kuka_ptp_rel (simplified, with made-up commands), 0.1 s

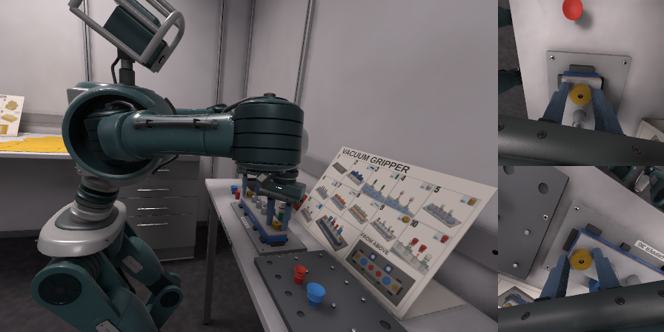R joints 103 50 -108 112 -85 80 -162, 422 -205 53, -1 0 -100, -67 74 0, 34. L joints 96 19 -99 100 -85 83 161, 419 26 54, 0 1 -100, 99 -15 0, 34. Torso joints 369. Base. Camera 149 -727 345, 31 92 -24, 95 -29 10

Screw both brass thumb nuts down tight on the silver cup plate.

R: PTP_REL {A1 0.00, A2 -0.02, A3 0.01, A4 -0.01, A5 -0.02, A6 0.01, A7 -0.17}
R: GRIP(17.2)
L: PTP_REL {A1 0.00, A2 -0.03, A3 0.00, A4 0.00, A5 -0.02, A6 0.00, A7 0.17}
L: GRIP(17.2)
